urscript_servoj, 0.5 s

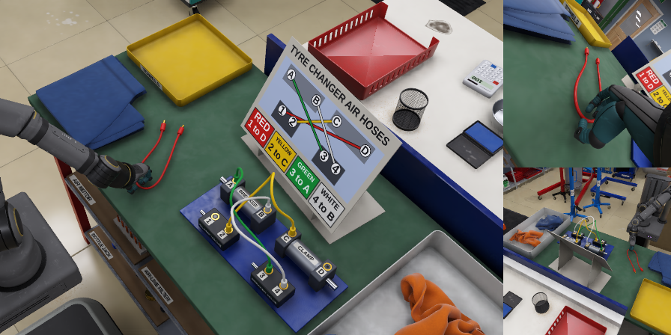R joints 109 -36 104 140 -69 -38 78, 426 29 3, 0 0 -100, 98 21 0, 7, tips 14 25 91, 15 54 92, 6 37 62. Torso joints 529. Base. Camera 39 -847 1315, 41 45 -80, 78 -63 4
servoj([1.9002, -0.6283, 1.8197, 2.4354, -1.2105, -0.6611, 1.3594])
rq_move(233)
set_thumb([0.014, 0.025, 0.091])
set_index([0.015, 0.054, 0.092])
set_middle([0.006, 0.037, 0.062])
set_torso([0.529])
set_base([0.000, 0.000, 0.0000])

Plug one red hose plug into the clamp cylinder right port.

servoj([1.6369, -0.6413, 1.6795, 2.4449, -1.0390, -0.4423, 1.4256])
set_thumb([0.015, 0.025, 0.091])
